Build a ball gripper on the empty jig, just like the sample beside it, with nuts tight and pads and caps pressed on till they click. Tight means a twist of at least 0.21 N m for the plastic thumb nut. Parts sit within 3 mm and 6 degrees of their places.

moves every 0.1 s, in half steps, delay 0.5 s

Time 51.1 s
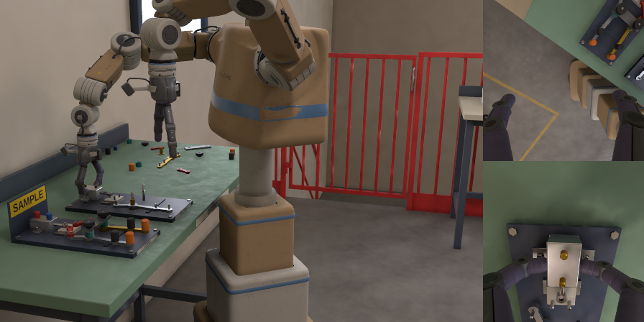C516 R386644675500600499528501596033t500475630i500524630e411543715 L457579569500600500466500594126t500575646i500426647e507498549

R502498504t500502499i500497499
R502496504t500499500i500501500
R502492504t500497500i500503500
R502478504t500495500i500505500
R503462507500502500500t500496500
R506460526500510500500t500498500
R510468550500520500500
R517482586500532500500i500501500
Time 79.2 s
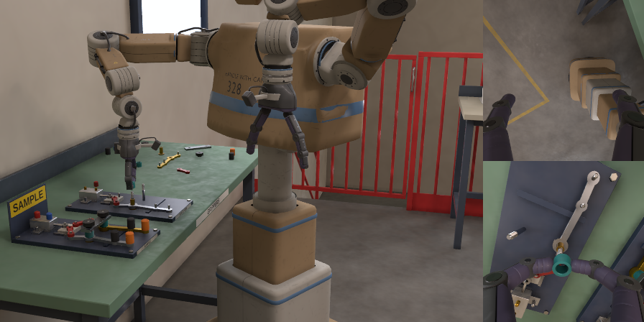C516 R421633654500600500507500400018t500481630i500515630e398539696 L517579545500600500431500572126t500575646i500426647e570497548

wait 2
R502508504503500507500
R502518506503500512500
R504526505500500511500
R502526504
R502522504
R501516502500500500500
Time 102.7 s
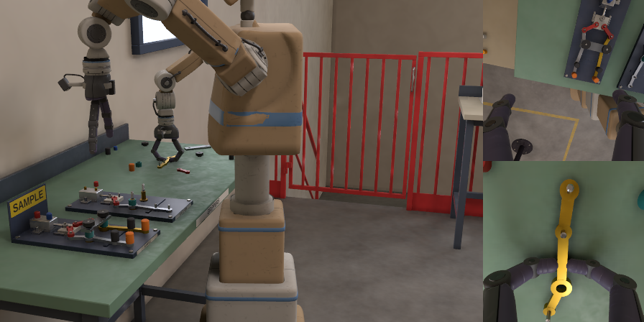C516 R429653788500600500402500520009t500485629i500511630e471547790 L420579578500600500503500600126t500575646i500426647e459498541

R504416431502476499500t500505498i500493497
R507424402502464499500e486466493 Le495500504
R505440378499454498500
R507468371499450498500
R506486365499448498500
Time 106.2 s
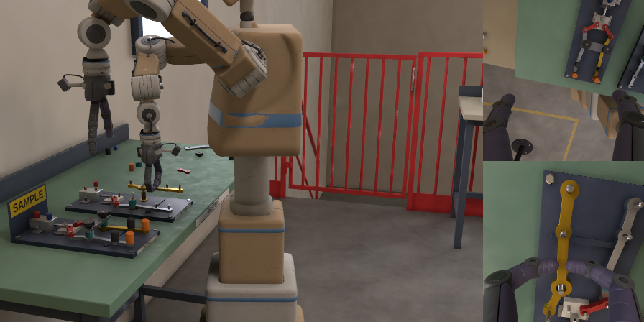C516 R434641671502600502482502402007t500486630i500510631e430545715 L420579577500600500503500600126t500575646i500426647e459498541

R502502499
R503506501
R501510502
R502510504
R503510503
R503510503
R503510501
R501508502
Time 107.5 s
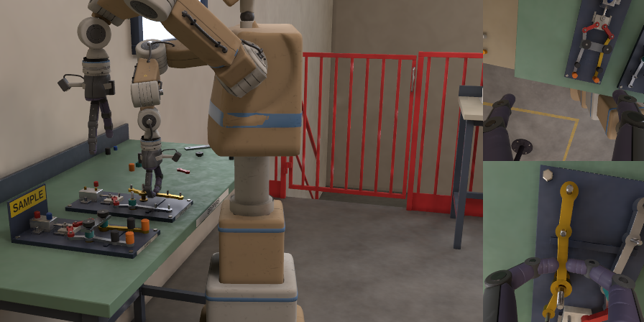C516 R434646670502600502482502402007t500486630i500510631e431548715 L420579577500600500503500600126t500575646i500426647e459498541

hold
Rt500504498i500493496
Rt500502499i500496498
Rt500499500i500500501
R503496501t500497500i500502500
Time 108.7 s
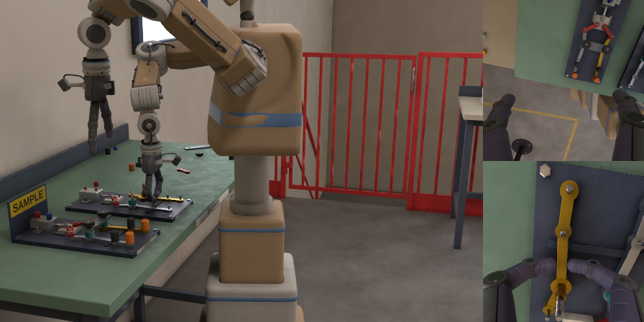C516 R434648671502600502482502402014t500483630i500513631e431549714 L420579577500600500503500600126t500575646i500426647e459498541

R521496623498522501500e513490620
R524500629498522501500
R523502627500522500500
R522506625502524499500
R521512628502524499500
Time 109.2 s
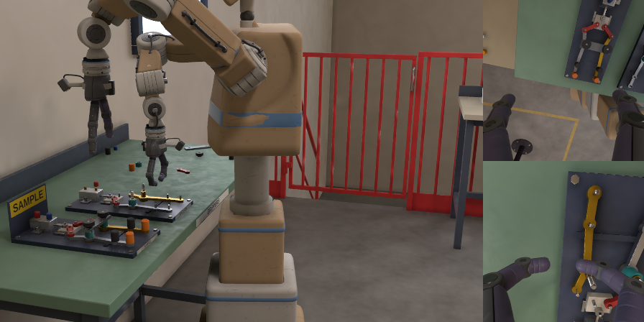C516 R436639683501600501474501404030t500476630i500523631e430543726 L420579577500600500503500600126t500575646i500426647e459498541

R522520630500524500500
R523524627500522500500e592506611
R522524625500522500500e603512596
R520524620502522499500e603516580
R518522605502520499500
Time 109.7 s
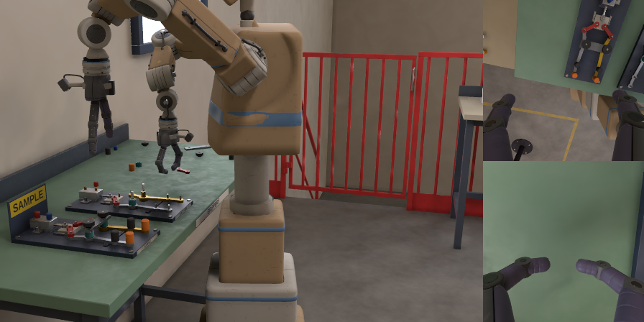C516 R441640719500600500452500412030t500476630i500523631e442543764 L420579578500600500503500600126t500575646i500426647e459498541

R513516577503514501500
R509510548501510502500
R505504522
hold
hold
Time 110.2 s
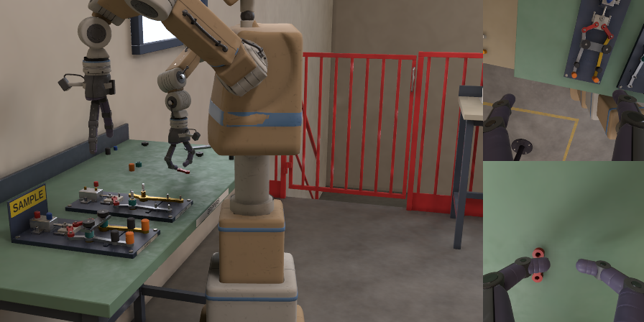C516 R446646747500600500438500422030t500476630i500523631e463545785 L420579578500600500503500600126t500575646i500426647e459498541

hold
hold
hold
R502496495
hold
hold
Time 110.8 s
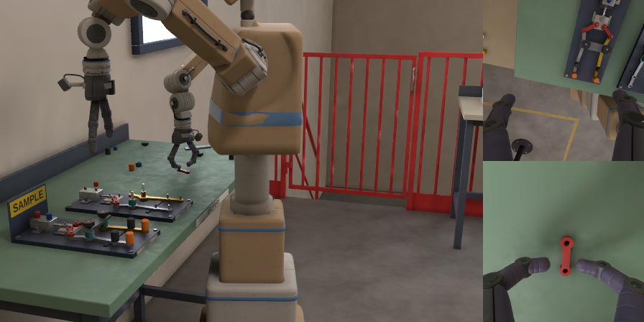C516 R447649756500600500433500425030t500476630i500523631e473546791 L420579578500600500503500600126t500575646i500426647e459498541

hold
R501516497t500507500i500495500
R498530496
R499524498i500495500
R500508500500500500500i500495500
Rt500501500i500495500
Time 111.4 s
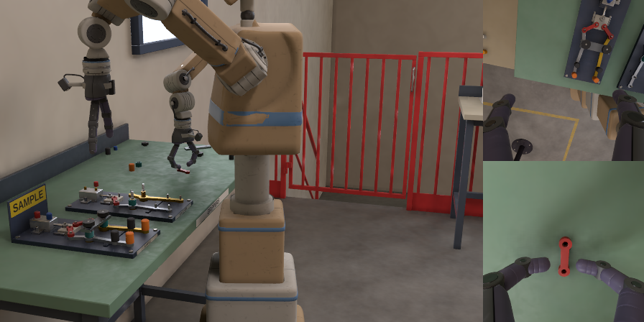C516 R447649756500600500433500425030t500476630i500523631e473546791 L420579578500600500503500600126t500575646i500426647e459498541

R502500499t500496500
Ri500496501
Ri500496501
Ri500496501
Ri500496501
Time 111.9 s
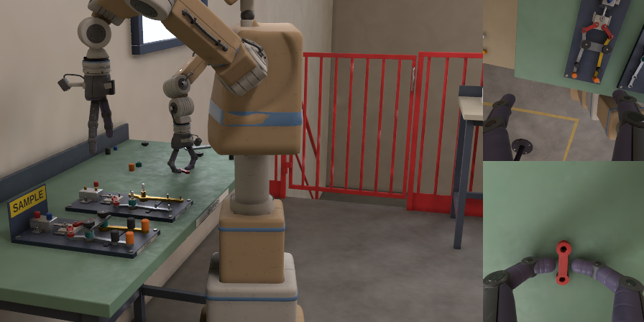C516 R447653755500600500433500425017t500483630i500517630e471548790 L420579578500600500503500600126t500575646i500426647e459498541

Ri500496501
Ri500496501
Ri500496501
Rt500504500i500499499
Rt500505500i500498499
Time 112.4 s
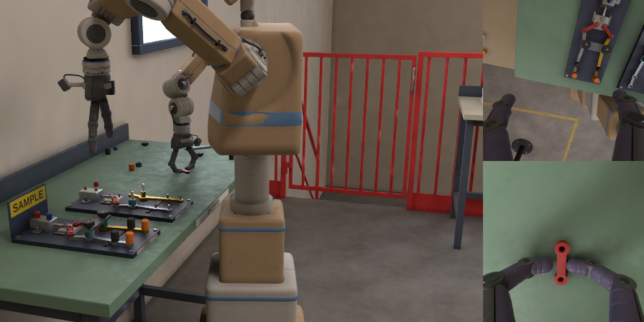C516 R447653755500600500433500425014t500480629i500510630e471548790 L420579578500600500503500600126t500575646i500426647e459498541

hold
Ri500497499
hold
R502496499
R500482496500498500500
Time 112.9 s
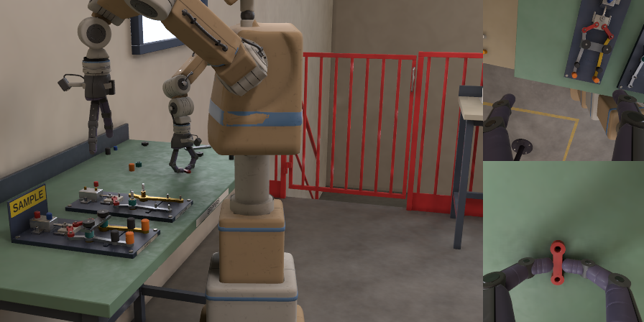C516 R447653755500600500433500425009t500481629i500506630e471548790 L420579578500600500503500600126t500575646i500426647e459498541

R496462486500494500500
R487440464500484500500
R477434440500472500500
R464450413502458499500e413478448
R456476395502448499500e391486420
R453490383502444499500e390496403
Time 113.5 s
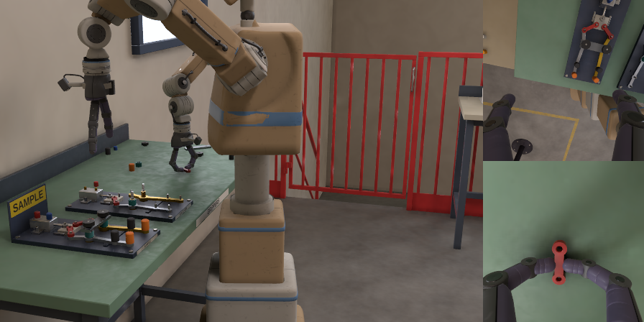C516 R447651755500600500434500425008t500482630i500507630e471548790 L420579578500600500503500600126t500575646i500426647e459498541

R455496382500442500500e405500399
R454496380498442501500e417496390
R452498381498440501500
R450496380498440501500
R452498381500442500500
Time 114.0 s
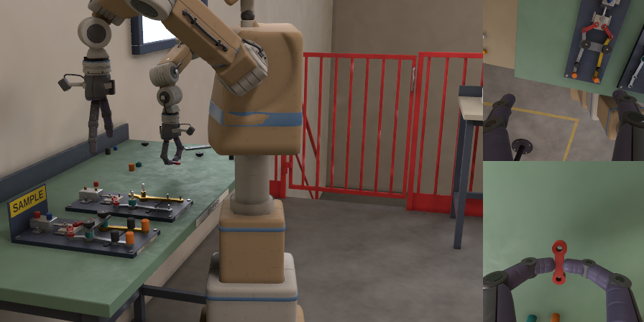C516 R438640735500600501462501407008t500482630i500507630e456543780 L420579578500600500503500600126t500575646i500426647e459498541

R452498381500444500500
R454498385498444501500
R458500394498448501500
R461504406499452503500
R471504430499464503500
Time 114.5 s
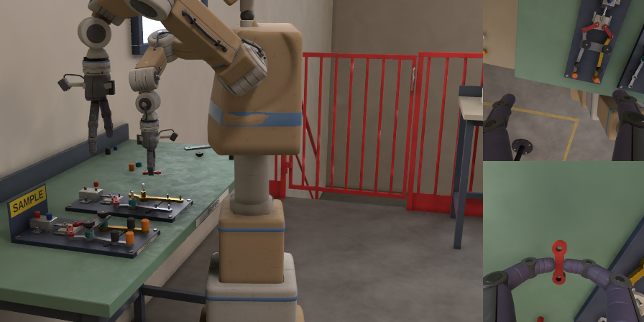C516 R424640702501600501519500402008t500482630i500507630e433543746 L420579578500600500503500600126t500575646i500426647e459498541

R483502459499478503500
R493502483
hold
R503498503498500501500
hold
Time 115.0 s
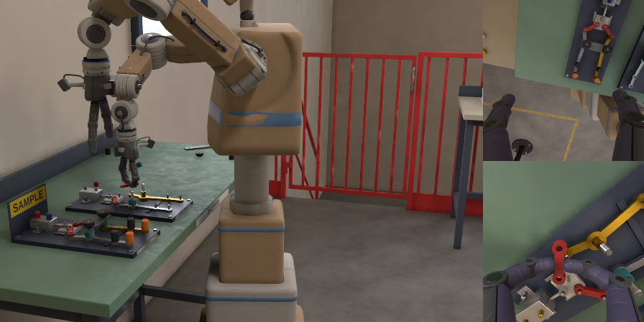C516 R414641677501600501556500417008t500482630i500507630e430543722 L420579577500600500503500600126t500575646i500426647e459498541

R503498501501500502500
R502500504504500505500e501496487
R503504507507498506500e501496482
R505508507
R503510503
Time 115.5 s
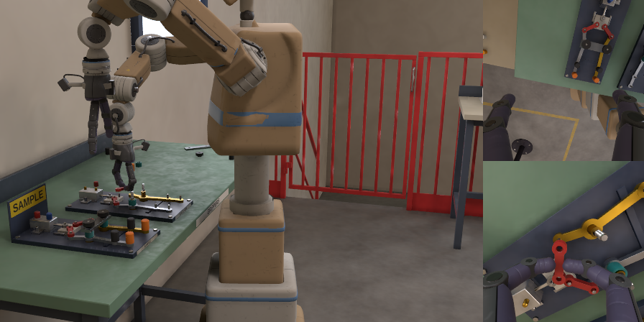C516 R412642674500600500562500421008t500482630i500507630e430544716 L420579578500600500503500600126t500575646i500426647e459498541

R503510503
R502510504
R503510503
R503510501
R503506501
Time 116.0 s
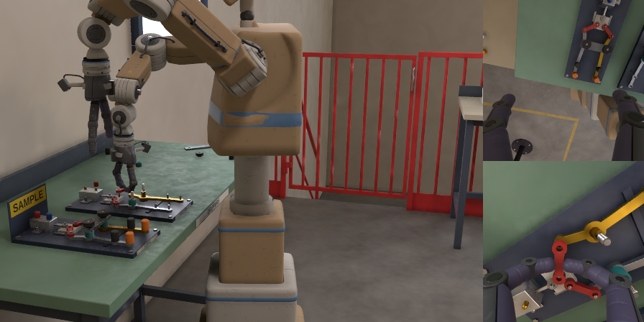C516 R412643674498600503562504422008t500482630i500507630e431544714 L420579577500600500503500600126t500575646i500426647e459498541

R503502501t500503498i500497499
hold
hold
hold
hold
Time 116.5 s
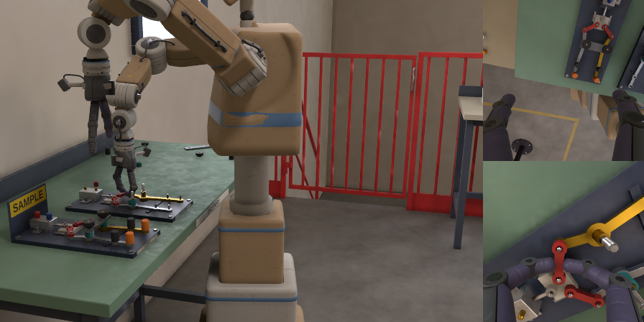C516 R412647674498600503562504422008t500482630i500507630e431546714 L420579577500600500503500600126t500575646i500426647e459498541

R502498506
hold
R502498506
hold
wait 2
Rt500502499i500498499
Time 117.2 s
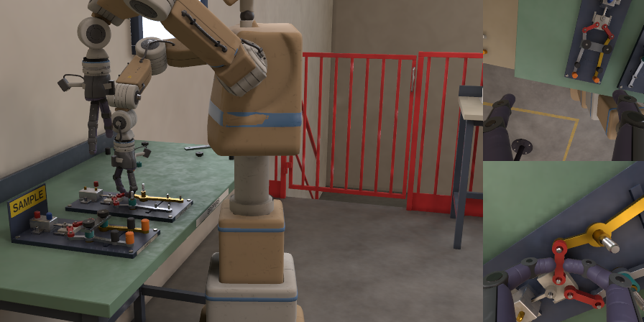C516 R412647674498600503562504422007t500483629i500507630e431546714 L420579577500600500503500600126t500575646i500426647e459498541

R503496503t500501500i500499500
Rt500499500i500501500
R503492503t500497500i500503500
R502480504t500495500i500505500
R501466508t500485500i500522500
R501466528t500489500i500520500
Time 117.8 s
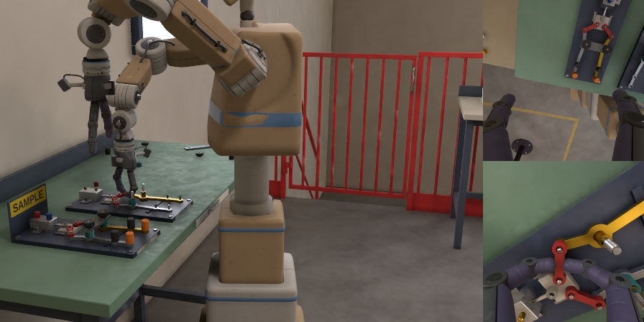C516 R412647675498600503562504422008t500483629i500507630e431546714 L420579577500600500503500600126t500575646i500426647e459498541

R500472552t500494500i500515500
R494484585497502499500
R494492609497502497500t500501500
R492496625496502495500e508486607
R491498629e515486604
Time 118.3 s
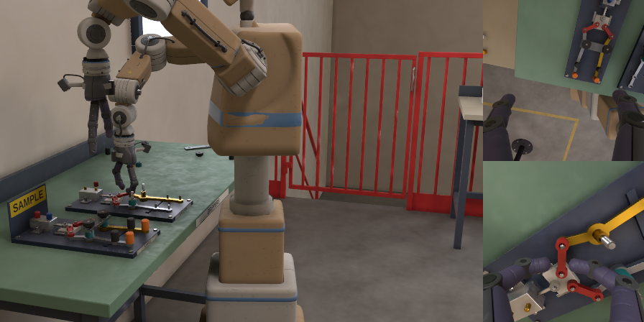C516 R412642677497600503562504422036t500470630i500523631e430543717 L420579577500600500503500600126t500575646i500426647e459498541

R492498627e524490594
R493498629499502498500e530490592
R492498631
R492498631500502500500
R491498629e541508572
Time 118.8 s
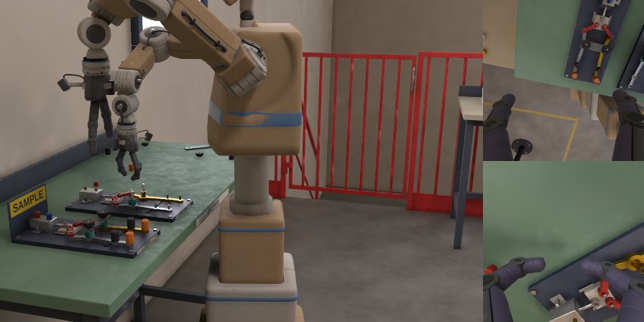C516 R410640703499600500561501421042t500470630i500529631e432539742 L420579578500600500503500600126t500575646i500426647e459498541

R492502631500502500500
R492510631e538522554
R493516624501502502500e532522541
R494520615503502501500e520526526
R495522602e514528514
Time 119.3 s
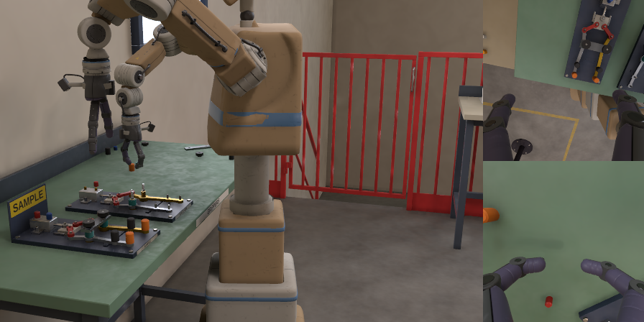C516 R408640733500600500561500420042t500470630i500529631e439537760 L420579578500600500503500600126t500575646i500426647e459498541

R495518576e506526504
R497512549501502502500e500520500
R500504522
hold
hold
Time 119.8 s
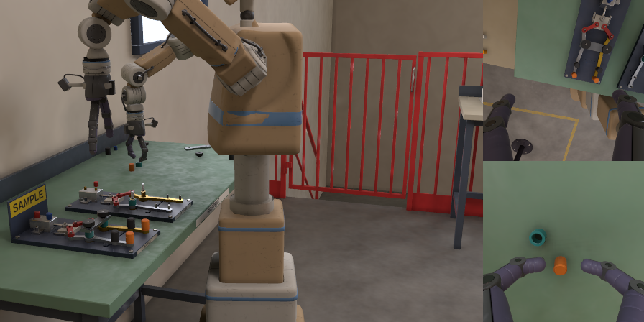C516 R405645767501600500559499420042t500470630i500529631e450543775 L420579578500600500503500600126t500575646i500426647e459498541

hold
hold
hold
R503498497
R502496495
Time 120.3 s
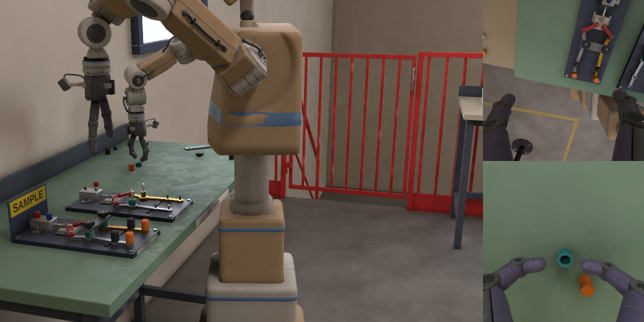C516 R405647774500600500559500419042t500470630i500529631e450545775 L420579578500600500503500600126t500575646i500426647e459498541

hold
R503496497
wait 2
R502510499t500506501i500495500
R504522498
R503524497t500505500i500495500
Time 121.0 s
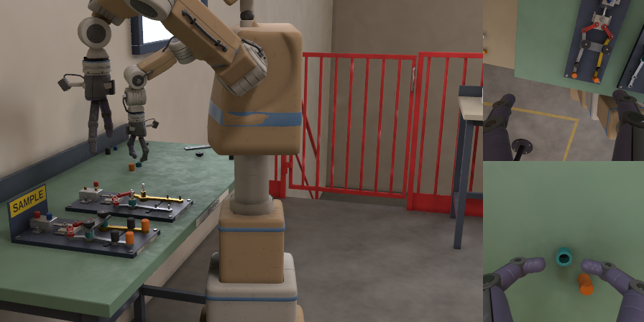C516 R405647773500600500559500419042t500470630i500529631e450545775 L420579578500600500503500600126t500575646i500426647e459498541

R501518497t500503500i500495500
R502510499i500495500
Rt500497500i500495500
Ri500495500
Ri500495500
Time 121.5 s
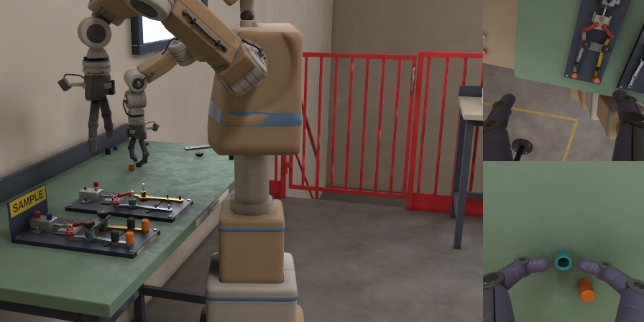C516 R405651773500600500559500419032t500476630i500524631e450548774 L420579578500600500503500600126t500575646i500426647e459498541

Ri500495500
Ri500495500
Ri500495500
Ri500495500
Ri500495500
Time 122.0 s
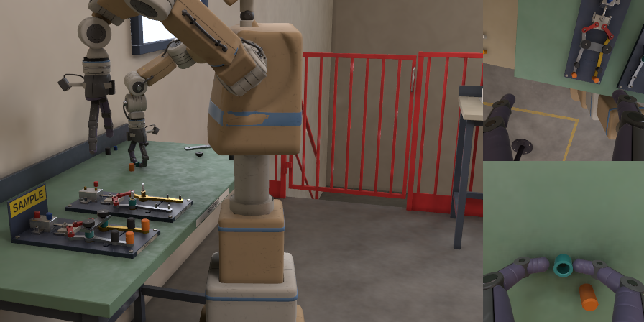C516 R405652773500600500559500419027t500474630i500518631e449549774 L420579578500600500503500600126t500575646i500426647e459498541

Ri500495500
Ri500494500
Rt500506499i500498498
Ri500498498
hold
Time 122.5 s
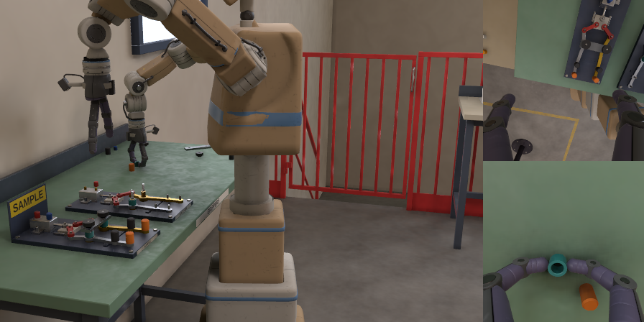C516 R405652773500600500559500419021t500474630i500511631e449549774 L420579578500600500503500600126t500575646i500426647e459498541

hold
R504476494
R506454484
R512430460500502500500
R517418432500504500500
R523424404499506498500
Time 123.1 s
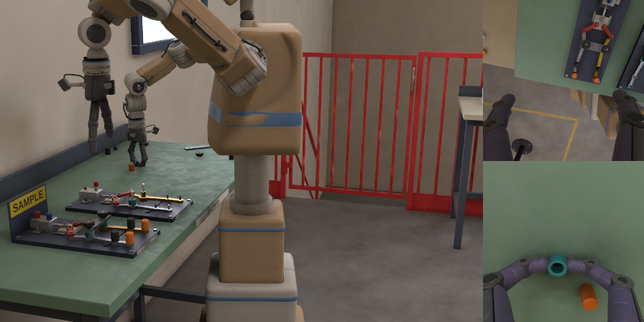C516 R405652773500600500559500419017t500476630i500510631e449549774 L420579578500600500503500600126t500575646i500426647e459498541

R527446383501508497500
R529472373501508497500e466486465
R530490370499508498500e458494452
R530498370499508498500
R531498368497510499500
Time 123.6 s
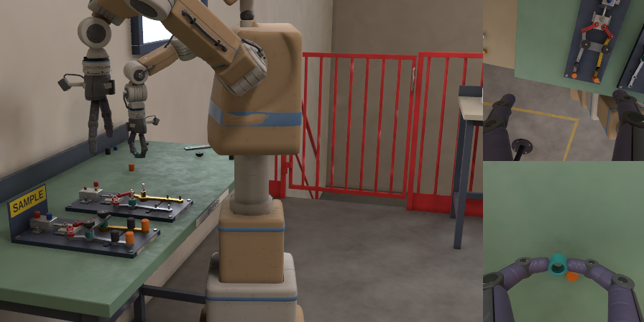C516 R407638763499600500557501418017t500476630i500510631e452540777 L420579578500600500503500600126t500575646i500426647e459498541

R531498368497510499500
R532498369499508498500
R530498370499508498500
R529498373498508501500e460492393 Le497498503
R530498370498508501500e465486385
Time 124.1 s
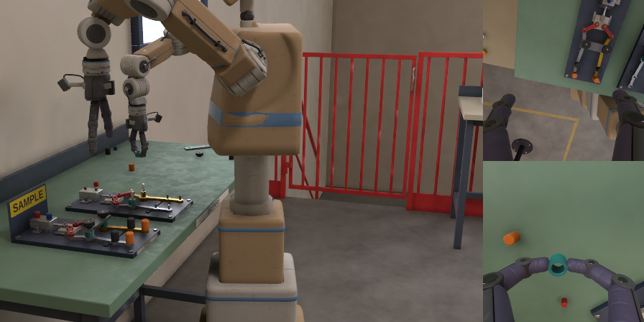C516 R413633731500600501551501414017t500476630i500510631e442539766 L420579578500600500503500600126t500575646i500426647e459498541

R531496372500508500500
R529498382499508498500
R527500393497508499500e496506402
R520502424e501494426
R512502456498504501500e502494454
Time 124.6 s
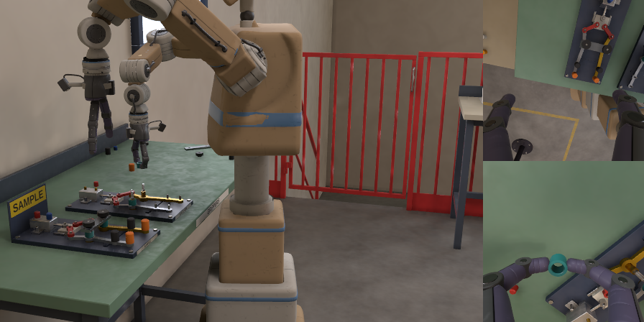C516 R421634698500600501544501410017t500476630i500510631e431539740 L420579578500600500503500600126t500575646i500426647e460498541

R505500481e501498478
hold
R503498501
hold
hold
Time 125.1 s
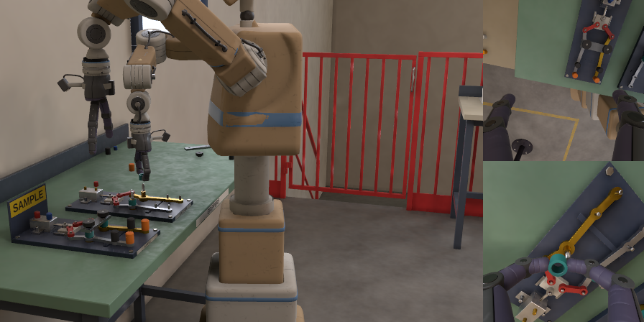C516 R426634673501600501539500408017t500476630i500510631e430540720 L420579577500600500503500600126t500575646i500426647e459498541

hold
R502498504
R502498506
R502498506
hold
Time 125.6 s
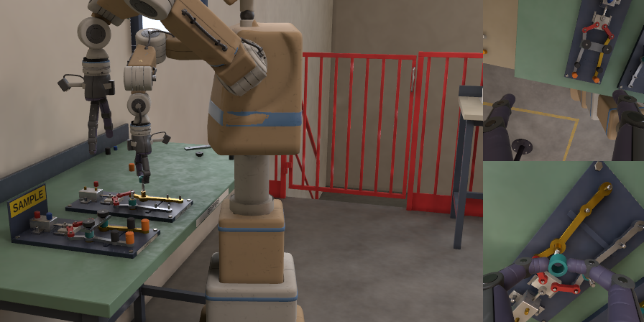C516 R427635670501600500538500408017t500476630i500510631e430539717 L420579577500600500503500600126t500575646i500426647e459497541

hold
R502514504
R502528504
R502530504
R503522503
R503510501
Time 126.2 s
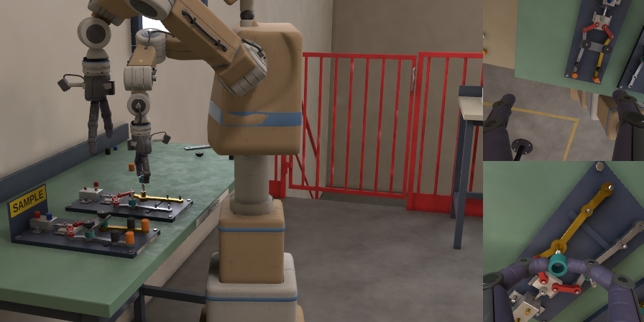C516 R426635671501600500538500408017t500476630i500510631e430539718 L420579577500600500503500600126t500575646i500426647e459497541

hold
hold
hold
R502498504
R502502504
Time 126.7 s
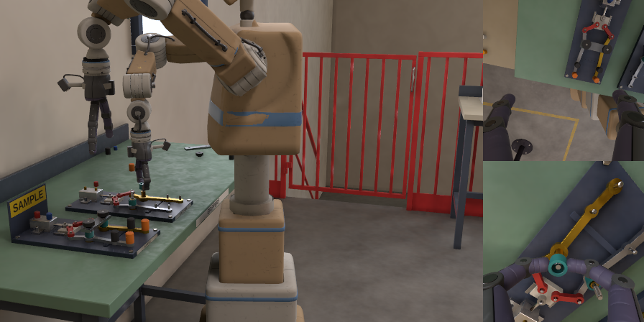C516 R426641671501600500538500408017t500476630i500510631e430544717 L420579577500600500503500600126t500575646i500426647e459497541

R502506504
R503508503
R503508503
R503508501
R503510501
R503510503
R502510504
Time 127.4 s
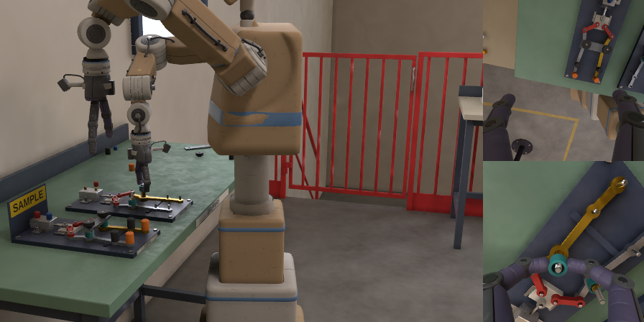C516 R426642671501600500538500408017t500476630i500510631e430545717 L420579577500600500503500600126t500575646i500426647e459497541

R501510502
R501508502
hold
hold
Ri500496498
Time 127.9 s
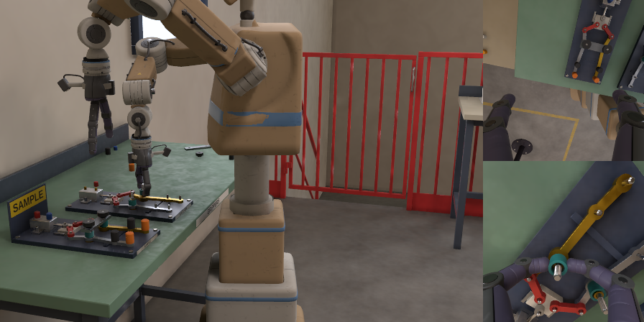C516 R426645671501600500538500408017t500476630i500510631e431547717 L420579577500600500503500600126t500575646i500426647e459497541

R503496501t500501500i500498499
Rt500499500i500501500
R503492501t500497500i500503500
R503476503t500495500i500505500
R503458503t500488501i500520499
R503446507t500491502
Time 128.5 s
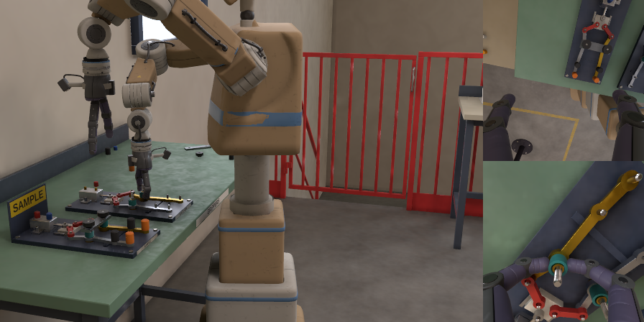C516 R426646671501600500538500408017t500476630i500510631e431548716 L420579577500600500503500600126t500575646i500426647e459497541

R505446517t500497500i500514499
R510462546t500503499
R515484576e499482570
R519496607t500502499e506488597
R521498628500498500500e515488618
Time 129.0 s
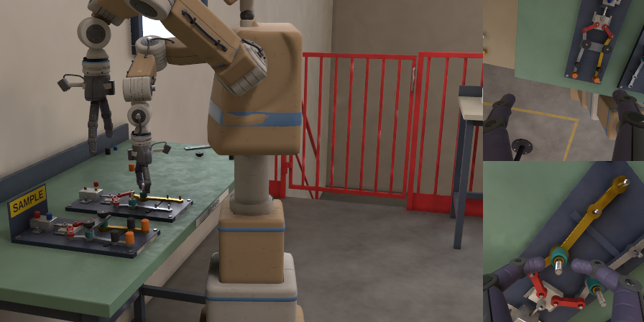C516 R426639671500600500538500408043t500466632i500525631e430543718 L420579577500600500503500600126t500575646i500426647e459497541

R524498640e528490625
R526498639
R527498636502500499500
R524498635
R523498638
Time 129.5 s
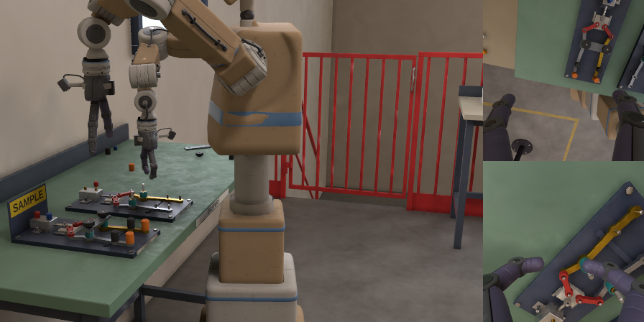C516 R430635692500600500539500408046t500469630i500531630e431538739 L420579578500600500503500600126t500575646i500426647e459498541

R525498637e593494608
R525498637
R525498637
R524498635e618520574
R524498635e612520555
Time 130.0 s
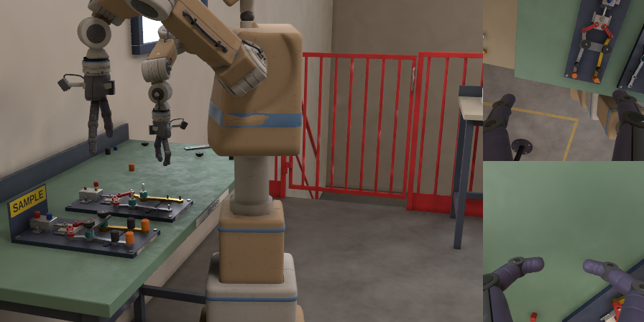C516 R435635727500600500539500408045t500469630i500531630e447537771 L420579578500600500503500600126t500575646i500426647e460498541

R525502637502498499500
R521506634
R523514633
R523522633503500501500
R522526636
